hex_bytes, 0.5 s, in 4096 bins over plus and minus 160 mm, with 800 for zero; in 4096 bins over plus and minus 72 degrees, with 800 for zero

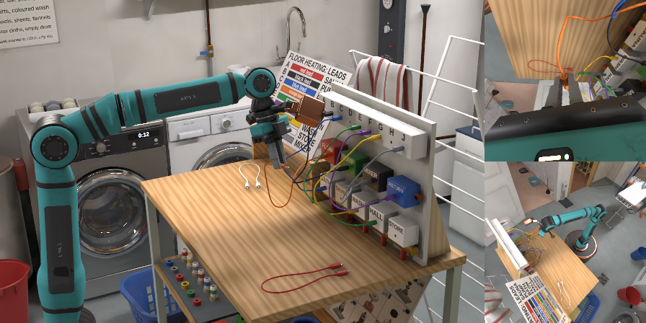R 74 675 1679, 22 95 -22, 69 1 72, 13. Camera 932, -2 37 93, 100 4 0

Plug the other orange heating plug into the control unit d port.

609ABE5DC6EC81B494FFF
